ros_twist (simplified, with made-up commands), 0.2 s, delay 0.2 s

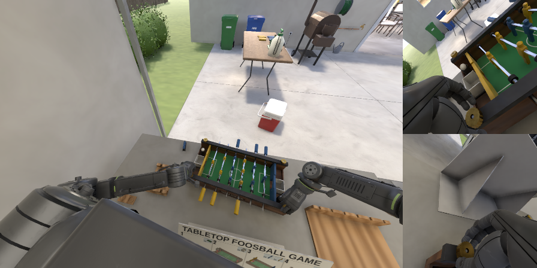R 399 -261 101, 0 0 -100, -90 43 0, 18, tips 12 23 105, 20 54 105, 5 54 105, -8 36 47, -18 35 43. L 385 187 103, 0 -1 -100, -99 -11 0, 38, tips 13 -14 104, 20 -64 105, 5 -65 105, -8 -34 56, -18 -33 50. Base. Camera 127 27 747, 62 24 -75, 36 -93 0

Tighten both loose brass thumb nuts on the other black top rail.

right_twist: {linear: {x: 0.001, y: 0.002, z: 0.000}, angular: {x: 0.00, y: 0.00, z: 0.00}}
right_gripper: {position: 0.004}
right_thumb: {thumb_x: 0.000, thumb_y: 0.000, thumb_z: 0.000}
right_index: {index_x: 0.000, index_y: 0.000, index_z: 0.000}
right_middle: {middle_x: 0.000, middle_y: 0.000, middle_z: 0.000}
right_ring: {ring_x: 0.000, ring_y: 0.000, ring_z: 0.000}
right_little: {little_x: 0.000, little_y: 0.000, little_z: 0.000}
left_twist: {linear: {x: 0.010, y: -0.016, z: 0.005}, angular: {x: -0.01, y: -0.05, z: 0.42}}
left_gripper: {position: 0.038}
left_thumb: {thumb_x: 0.000, thumb_y: 0.000, thumb_z: 0.000}
left_index: {index_x: 0.000, index_y: 0.000, index_z: 0.000}
left_middle: {middle_x: 0.000, middle_y: 0.000, middle_z: 0.000}
left_ring: {ring_x: 0.000, ring_y: 0.000, ring_z: 0.000}
left_little: {little_x: 0.000, little_y: 0.000, little_z: 0.000}
cmd_vel: {linear: {x: 0.000, y: 0.000}, angular: {z: 0.00}}
